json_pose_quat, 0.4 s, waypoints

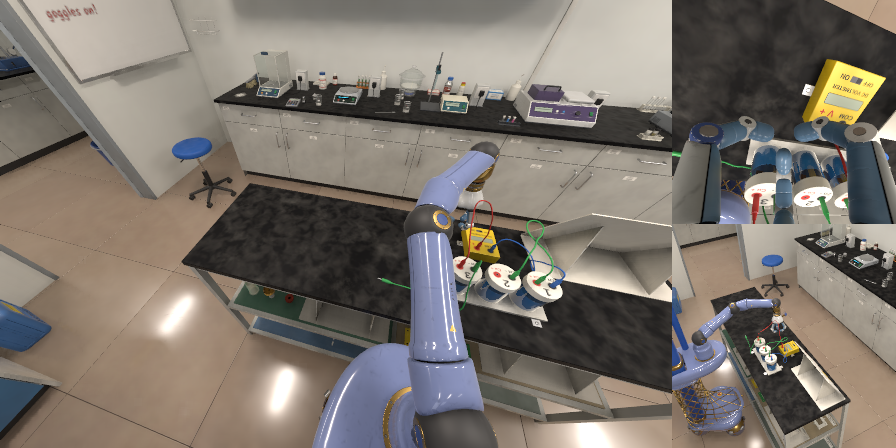R 650 -104 132, -6 -11 -99, -24 -96 12, 26, tips 0 -21 132, 18 10 133, -18 10 132. Base. Head 15 47. Camera 18 171 706, 66 18 -73, 26 -97 0
{"arm": {"position": [0.650, -0.104, 0.132], "rotation": [0.057, 0.991, -0.121, -0.021], "gripper": 0.026, "thumb": [0.000, -0.021, 0.132], "index": [0.018, 0.010, 0.133], "middle": [-0.018, 0.010, 0.132]}, "base": [0.000, 0.000, 0.000], "head": [0.260, 0.821]}

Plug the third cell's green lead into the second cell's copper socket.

{"arm": {"position": [0.603, 0.041, 0.151], "rotation": [-0.083, 0.991, -0.105, -0.006], "gripper": 0.025}, "head": [0.259, 0.821]}
